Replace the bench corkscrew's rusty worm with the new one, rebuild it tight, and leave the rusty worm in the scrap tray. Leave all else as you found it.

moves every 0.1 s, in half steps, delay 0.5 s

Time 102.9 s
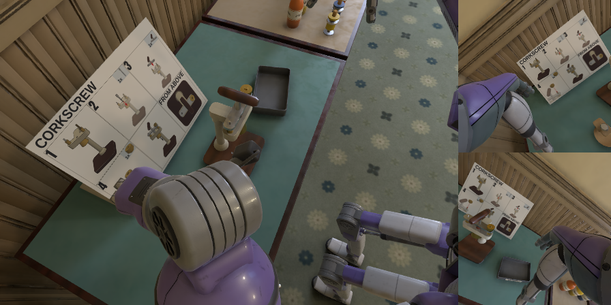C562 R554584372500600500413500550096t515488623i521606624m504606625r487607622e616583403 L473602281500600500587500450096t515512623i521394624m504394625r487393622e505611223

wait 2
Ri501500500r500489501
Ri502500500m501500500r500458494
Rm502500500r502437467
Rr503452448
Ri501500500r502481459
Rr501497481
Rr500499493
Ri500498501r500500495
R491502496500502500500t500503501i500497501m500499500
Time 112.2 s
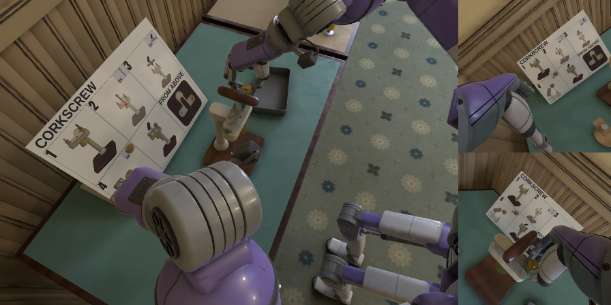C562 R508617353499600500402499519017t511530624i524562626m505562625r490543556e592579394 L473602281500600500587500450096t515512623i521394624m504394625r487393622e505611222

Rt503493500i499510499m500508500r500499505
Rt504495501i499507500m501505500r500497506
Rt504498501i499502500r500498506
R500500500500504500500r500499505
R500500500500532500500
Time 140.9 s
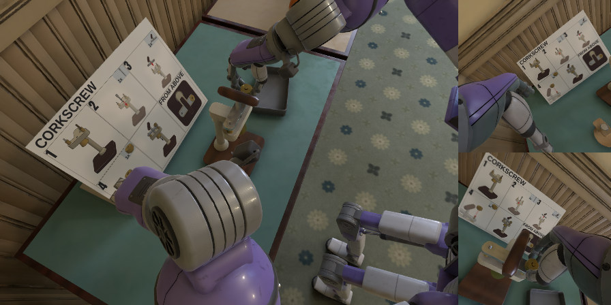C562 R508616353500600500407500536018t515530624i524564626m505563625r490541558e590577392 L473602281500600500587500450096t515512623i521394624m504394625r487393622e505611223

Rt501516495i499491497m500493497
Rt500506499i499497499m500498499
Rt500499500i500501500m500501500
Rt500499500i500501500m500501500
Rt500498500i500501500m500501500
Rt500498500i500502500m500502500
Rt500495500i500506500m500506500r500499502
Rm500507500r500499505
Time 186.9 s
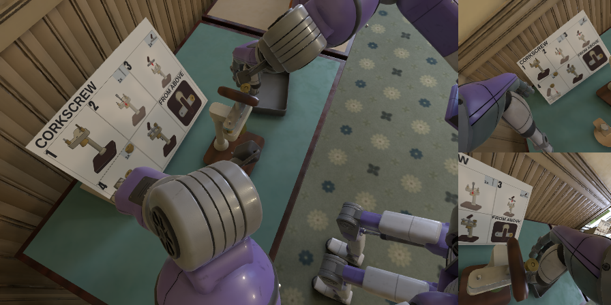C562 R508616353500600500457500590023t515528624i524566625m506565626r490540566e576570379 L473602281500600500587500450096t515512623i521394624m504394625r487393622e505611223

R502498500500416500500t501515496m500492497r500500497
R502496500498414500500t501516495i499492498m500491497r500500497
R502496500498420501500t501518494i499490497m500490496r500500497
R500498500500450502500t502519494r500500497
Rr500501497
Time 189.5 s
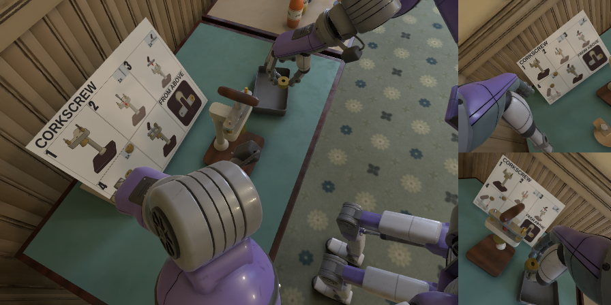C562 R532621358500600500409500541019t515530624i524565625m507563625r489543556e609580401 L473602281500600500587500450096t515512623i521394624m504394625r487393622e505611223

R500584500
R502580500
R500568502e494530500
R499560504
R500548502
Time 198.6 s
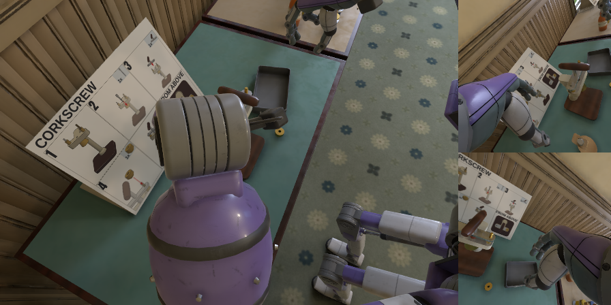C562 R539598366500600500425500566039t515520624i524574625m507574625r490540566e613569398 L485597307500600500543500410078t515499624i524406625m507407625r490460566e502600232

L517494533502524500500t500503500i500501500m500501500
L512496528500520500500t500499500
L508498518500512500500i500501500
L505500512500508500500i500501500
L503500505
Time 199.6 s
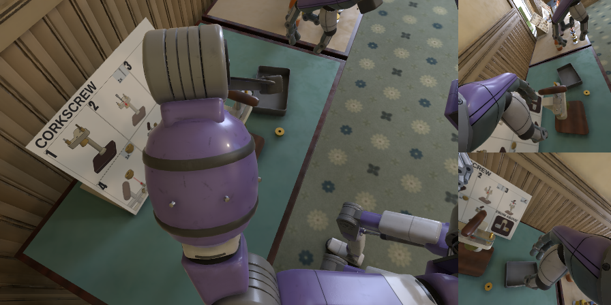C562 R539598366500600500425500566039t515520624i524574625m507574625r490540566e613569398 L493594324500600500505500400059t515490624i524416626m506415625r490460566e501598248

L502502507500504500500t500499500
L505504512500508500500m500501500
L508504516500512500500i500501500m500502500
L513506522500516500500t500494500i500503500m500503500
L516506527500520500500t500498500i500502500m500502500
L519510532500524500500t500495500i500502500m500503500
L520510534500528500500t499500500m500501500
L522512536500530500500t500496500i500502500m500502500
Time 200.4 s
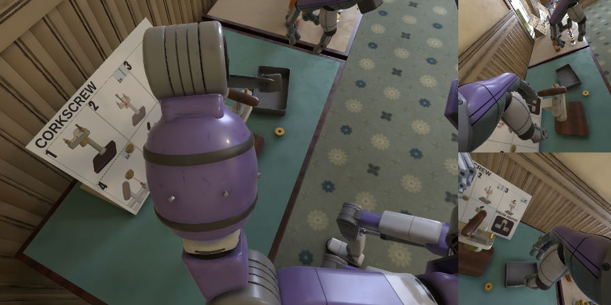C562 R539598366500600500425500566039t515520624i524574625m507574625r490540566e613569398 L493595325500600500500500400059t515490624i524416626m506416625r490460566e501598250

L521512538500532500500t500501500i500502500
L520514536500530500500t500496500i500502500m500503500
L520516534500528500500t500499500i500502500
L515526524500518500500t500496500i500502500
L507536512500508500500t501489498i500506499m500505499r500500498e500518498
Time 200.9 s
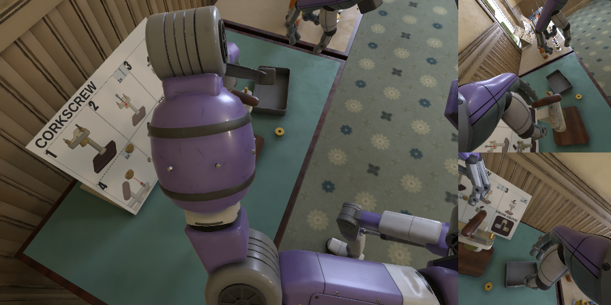C562 R539598366500600500425500566039t515520624i524574625m507574625r490540566e613569398 L498597333500600500478500402052t515486625i524419626m506419625r490460566e503598259

L501538504t500498500i500502500m500502500r500500501
L500536502t500492499i500505499m500505499r500500498
L500524500t499505500i500500501m500499500r500500501
L500516500t500505500i500499500
Lm500498501
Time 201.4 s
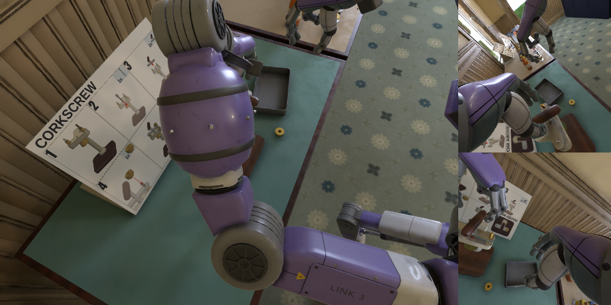C562 R539598366500600500425500566039t515520624i524574625m507574625r490540566e613569398 L503603342500600500456500410044t515482624i524422626m506423625r490460566e505600266

hold
L500500500
hold
Lt500497500i500502500m500503499
Lt500495500i500504500m500505499
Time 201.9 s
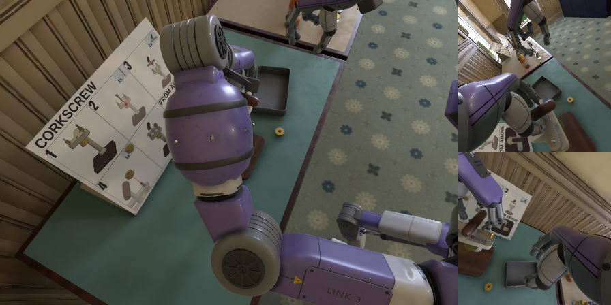C562 R539598366500600500425500566039t515520624i524574625m507574625r490540566e613569398 L503610342500600500456500410041t515481624i524425625m506425625r490460566e504604265

Li500504500m500505500
Lt500496500i500504500m500504500
Li500504500m500504500
Lt500497500i500504500m500504500
Lt500497500i500504500m500504500
Lt500497500i500504500m500504500
Lt500497500i500504500m500504500
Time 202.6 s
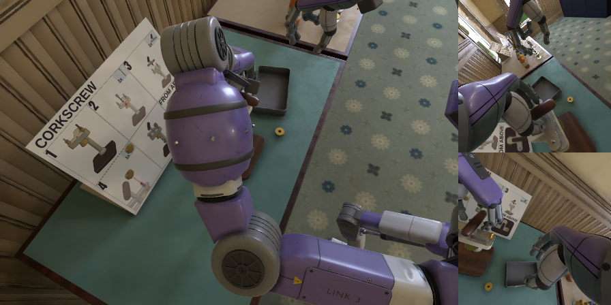C562 R539598366500600500425500566039t515520624i524574625m507574625r490540566e613569398 L503610342500600500456500410032t515477624i524429625m506430625r490460566e504604265

Lt499497500i500504500m500499500
Lt499497500i500505500
Lt500496500i500499500
Lt501495499i499504499m500504499
Lt502482494i498511496m500510496r500500498
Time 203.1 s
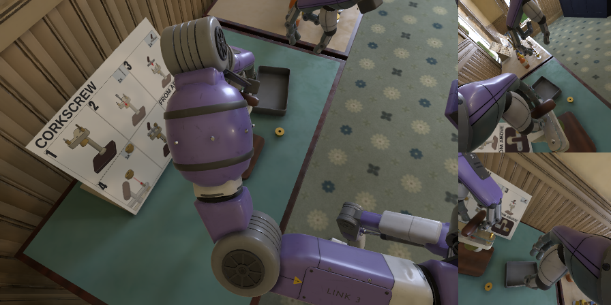C562 R539598366500600500425500566039t515520624i524574625m507574625r490540566e613569398 L503610342500600500456500410022t516473624i524435625m506435625r490460566e504604265

Lt503471488i498517494m499515494r500500497
Lt503469486i498518493m499515493r500500497
Lt503469486i497519493m499516493r500500497
Lr500500497
Lr500500497
Lr500499497
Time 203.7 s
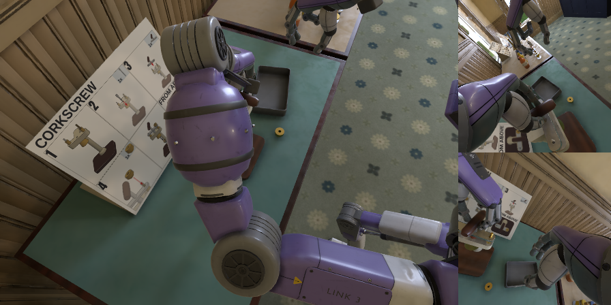C562 R539598366500600500425500566039t515520624i524574625m507574625r490540566e613569398 L503610342500600500456500410017t515469624i523437625m506436624r490460565e504604265

hold
Lr500499497
L500498500
L500496500
L500494500r500499499
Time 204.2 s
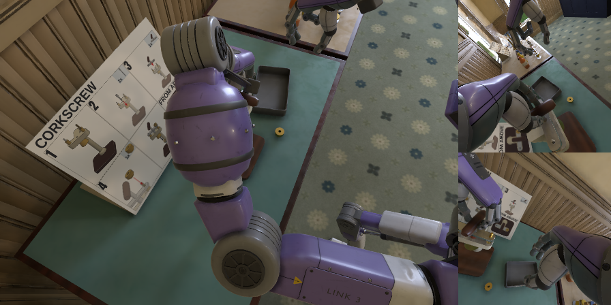C562 R539598366500600500425500566039t515520624i524574625m507574625r490540566e613569398 L503610342500600500456500410016t515468624i523437625m505437624r490460560e504604265

L500492500
L500492502
L500492502
L500490502
L500488500
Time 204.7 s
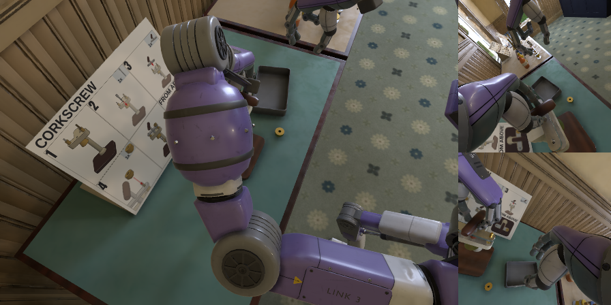C562 R539598366500600500425500566039t515520624i524574625m507574625r490540566e613569398 L503609342500600500456500410016t515468624i523437625m505437624r490458556e504604265

L500492500
L500496500
hold
hold
L500494500
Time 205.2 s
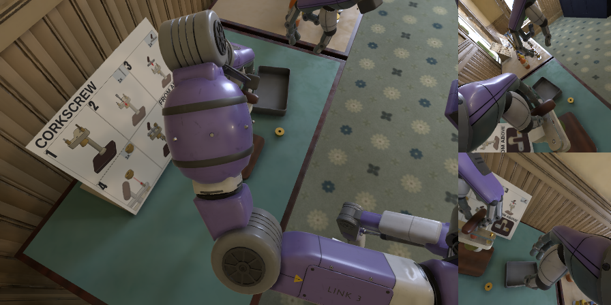C562 R539598366500600500425500566039t515520624i524574625m507574625r490540566e613569398 L503607342500600500456500410016t515468624i523437625m505437624r490458556e504602266

L500490500
L500486500
L499484498
L499482498
L500482500
L500482500
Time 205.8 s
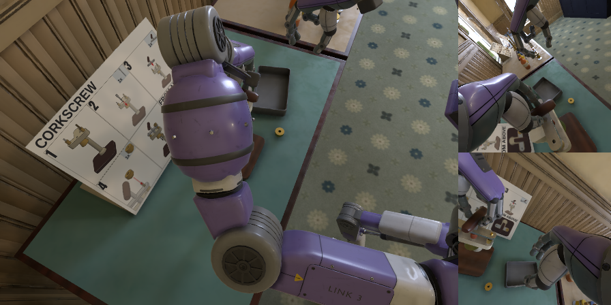C562 R539598366500600500425500566039t515520624i524574625m507574625r490540566e613569398 L503606342500600500456500410016t515468624i523437625m505437624r490458556e504602266

L500484500
hold
Lt503469486m500514494r500499500
hold
hold
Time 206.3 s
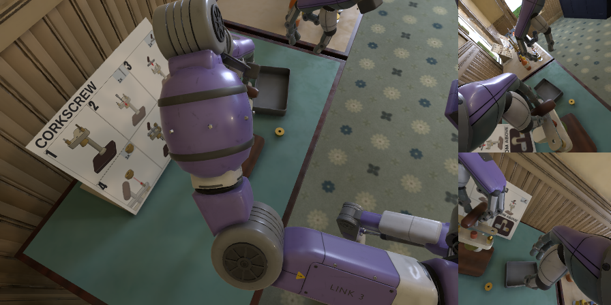C562 R539598366500600500425500566039t515520624i524574625m507574625r490540566e613569398 L503602342500600500456500410016t515468624i523437625m505437624r490458556e505598267

L500492498
L499486496
L496480491
L490480483
L483486469500496500500
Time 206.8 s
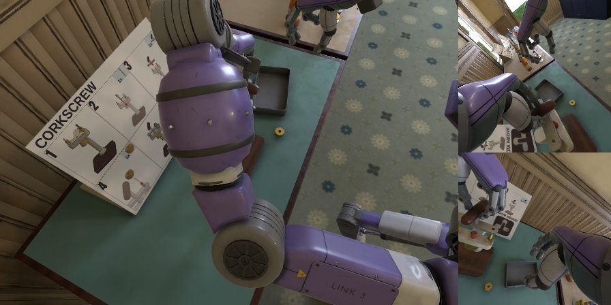C562 R539598366500600500425500566039t515520624i524574625m507574625r490540566e613569398 L503600342500600500456500410016t515468624i523437625m505437625r490457556e505598267

L476494455500494500500
L466496440500492500500
L458494430500492500500e489496435
L452496428500492500500e491488428
L448496427500490500500
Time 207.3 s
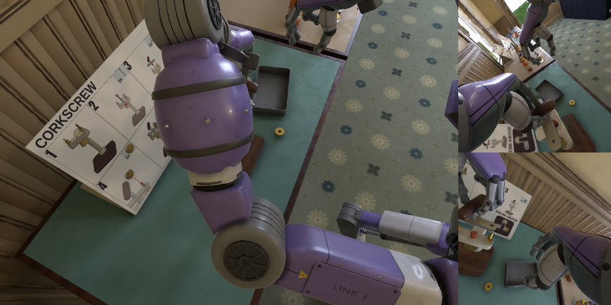C562 R539598366500600500425500566039t515520624i524574625m507574625r490540566e613569398 L501597339500600500456500410016t515468624i523437625m505437625r490457556e504596265

L449498425500490500500
L451498424500490500500
L451500422498490500500e503488437
L448500421498490500500
L450500420500490500500
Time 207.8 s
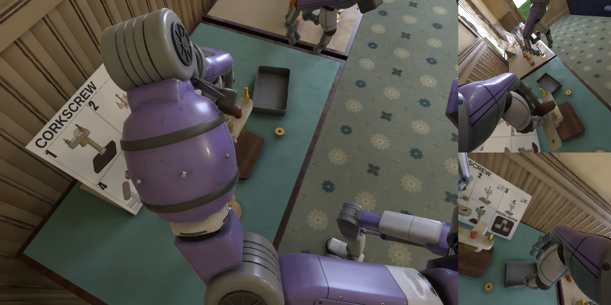C562 R539598366500600500425500566039t515520624i524574625m507574625r490540566e613569398 L490596322500600500463500407016t515468624i523437625m505437625r490457556e502595249

L452502420500490500500
L455500425500490500500
L462498431500490500500e507490465
L466498438500492500500
L469498449498494501500
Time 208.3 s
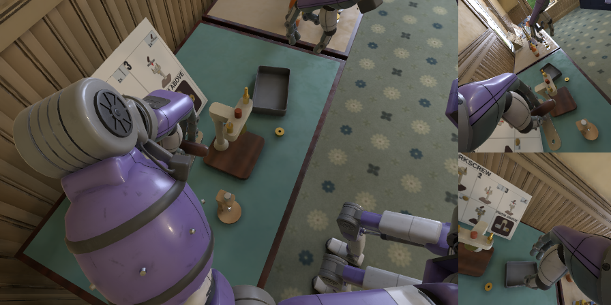C562 R539598366500600500425500566039t515520624i524574625m507574625r490540566e613568398 L476596301500600500472500404016t515468624i523437625m505437625r490457556e502594234

L473498458498494501500
L479496468500494500500e506488485
L487496476
L494498484e505490487
hold
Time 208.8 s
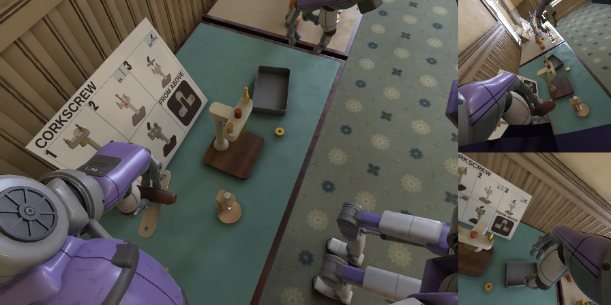C562 R539598366500600500425500566039t515520624i524574625m507574625r490540566e613568398 L465596282500600501481501402016t514468624i523437625m505437625r490457556e504593226

L498498500
hold
hold
R497500497500498500500
R490502491
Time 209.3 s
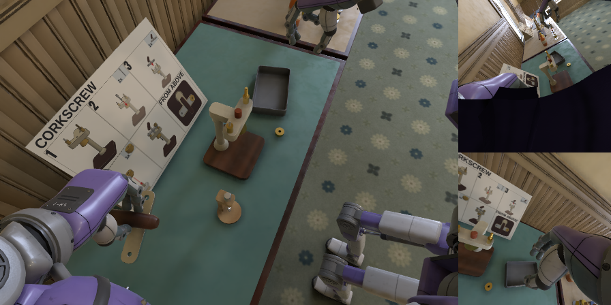C562 R539598366500600500425500566039t515520624i524574625m507574625r490540566e613568398 L461596275500600500484500401016t514468624i523437625m505437625r490457556e505590223

R481506485500496500500
R472508481500494500500t500501500
R463508474500492500500
R452508468500490500500
R442512461500488500500t500505499i499498500m500498500r500500499e450492477
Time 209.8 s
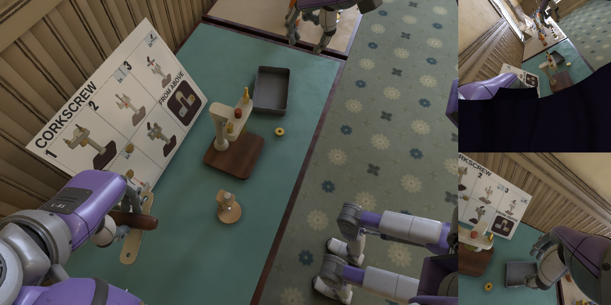C562 R539598366500600500425500566039t515520624i524574625m507574625r490540566e612568398 L461596275500600500484500401016t514468624i523437625m505437625r490457556e505590223

R433516454500486500500t500501500r501500500
R433516454500486502500t500505500i499498500m500498500
R433516456500484502500t500499500i500499500
R431518456500484502500t500504500i500498500m500498500r499500500
R433522454500486502500t500499500i501499500m500499500
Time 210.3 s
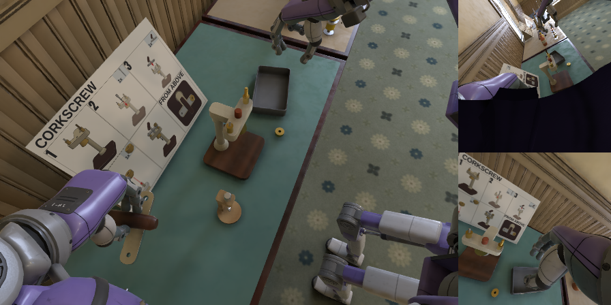C562 R529600359501600500420500560038t515521624i524574625m507574625r490540566e601567394 L461596275500600500484500401016t514468624i523437625m505437625r490457556e505590223

R444534461500490502500t500503500i500499500m500499500
R461546474501492502500t500499500i500501500m500501500
R480554489t500504500i500499500m500499500
R494556499t500499500
R501550502500500500500t500503500i500498500m500498500
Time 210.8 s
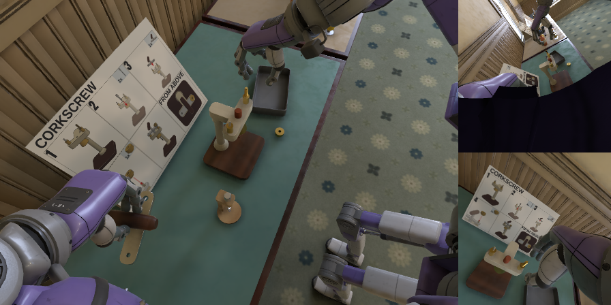C562 R510605347501600500413500549031t515525624i523571625m506571625r490540566e585568385 L461596275500600500484500401016t514468624i523437625m505437625r490457556e505590223

R501540502t500498500i500499500m500500501e500512506
R501526502
R501516502i500501500
R502508500
hold
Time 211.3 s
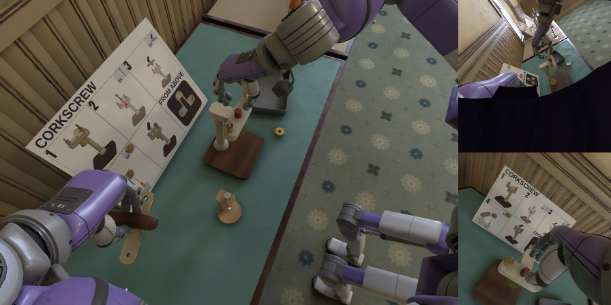C562 R503618342500600501410500544029t515526624i524570625m506570625r490540566e579575384 L461596275500600500484500401016t514468624i523437625m505437625r490457556e505590223

hold
hold
Rt500504500i500496500m500494499
hold
Rt500504500i500496500m500494499
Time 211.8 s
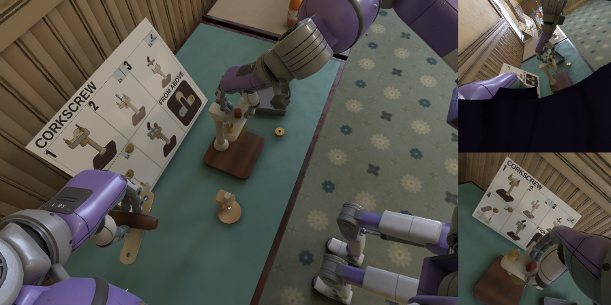C562 R503624342500600501410500544030t515525624i524570625m506570626r490540566e579576385 L461596275500600500484500401016t514468624i523437625m505437625r490457556e505590223

Rt500503500i500496500m500495500
Rt500503500i500496500
Rt500503500i500496500m500496500
Rt500503500i500496500m500495500
Rt500503500i500496500
Rt500499500i500496500m500501500
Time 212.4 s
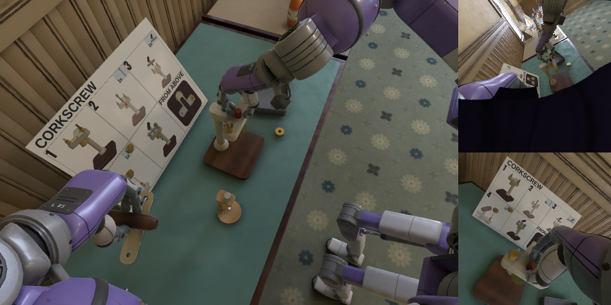C562 R503624342500600501410500544019t515529624i524565625m506563625r490540566e579576385 L461596275500600500484500401016t514468624i523437625m505437625r490457556e505590223

Ri500495500
Ri500495500
Rt500505499i499499499m500497499
Rt500510498i499498498m500495498r500501498
Rt500509498r501500497
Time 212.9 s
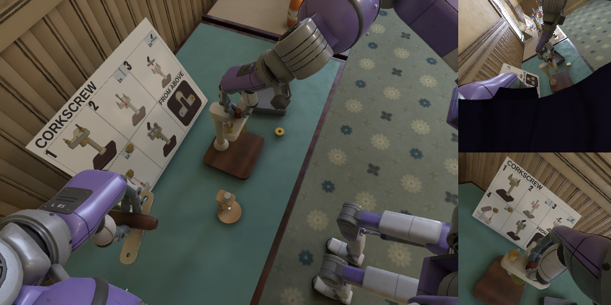C562 R503623342500600501410500544012t515531624i524559625m507559626r490540566e579576385 L461596275500600500484500401016t514468624i523437625m505437625r490457556e505590223

Rt501508498i499496499m499495499
Rt501510497i499495499m499493498r500500497
R500498502r500500497
R500494502t501511497i499495498m500493497r500500497
R502488500t500511497r500500497
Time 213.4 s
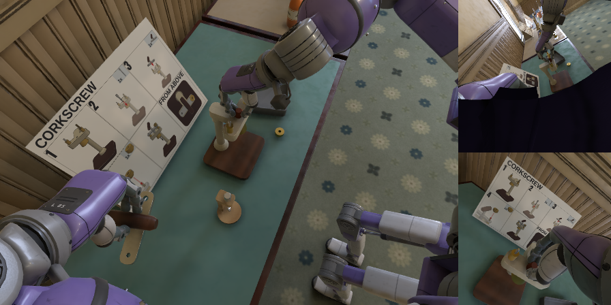C562 R503624342500600501410500544010t515533624i524557625m507559625r490541564e579576385 L461596275500600500484500401016t514468624i523437625m505437625r490457556e505590223

R502484500
R500482500r500501497
R500478498
R501476496
R500482498r500501499 Lt503470487i498519493
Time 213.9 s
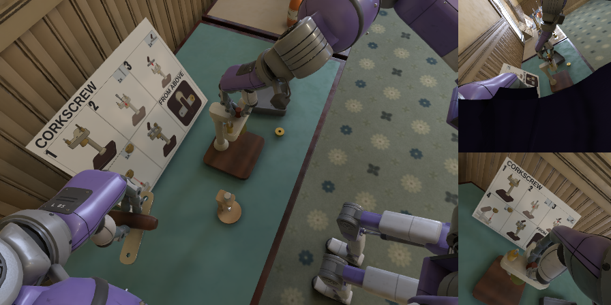C562 R503622343500600500410500544009t516533624i523556625m506558625r490540559e580576385 L461596275500600500484500401016t514468624i523437625m505437625r490457556e505590223

R500492500
hold
hold
R500496500
R500492498
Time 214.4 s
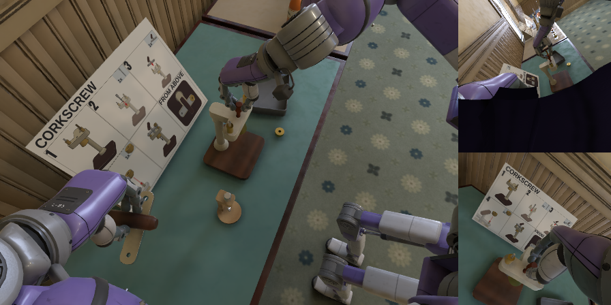C562 R503617342500600501410500544009t515533624i523556625m506558625r490542556e580573384 L461596275500600500484500401016t514468624i524438625m505437625r490457556e505590223

R502486499
R502480500 Lt505469486i496518492m500515493
R502474500
R500470500i500497499r500501500
R500470500
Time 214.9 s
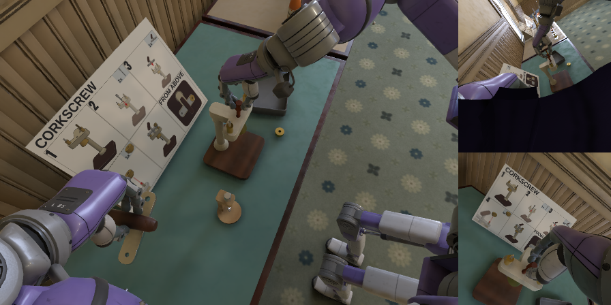C562 R503616342500600501410500544009t515533624i523556625m506558625r490542556e580573384 L461596275500600500484500401016t513468624i525438625m505437625r490457556e505590223

R499472498
R499472498
R500474500
R500476500
R500474500
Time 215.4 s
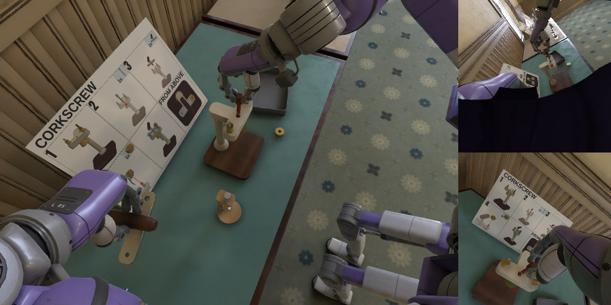C562 R503609342500600501410500544009t515533624i524556625m506558625r490543556e581570383 L461596275500600500484500401016t514469624i523438625m506437625r490457556e505590223

R502472500
R502470500
R500474500 Lt506469486
R498478500
R498484501
